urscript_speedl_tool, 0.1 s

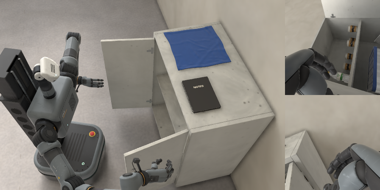R 95 1230 483, 28 56 78, 94 -1 -33, 21, tips 17 28 123, 25 66 125, 6 66 124, -14 66 121. L -323 1631 1251, 87 40 28, -49 61 63, 44, tips 17 -16 124, 26 -77 125, 6 -77 124, -15 -77 121. Camera 2112, 0 82 58, 100 0 0

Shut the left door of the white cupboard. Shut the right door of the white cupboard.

speedl(in_tool([0.000, 0.000, 0.000, 0.00, 0.00, 0.00]), a=5) # right
rq_move(201) # right
set_thumb([0.000, 0.000, 0.000]) # right
set_index([0.000, 0.000, 0.000]) # right
set_middle([0.000, 0.000, 0.000]) # right
set_ring([0.000, 0.000, 0.000]) # right
speedl(in_tool([-0.035, 0.219, -0.034, 0.22, 0.22, 0.31]), a=5) # left
rq_move(137) # left
set_thumb([0.000, 0.000, 0.000]) # left
set_index([0.000, 0.000, 0.000]) # left
set_middle([0.000, 0.000, 0.000]) # left
set_ring([0.000, 0.000, 0.000]) # left
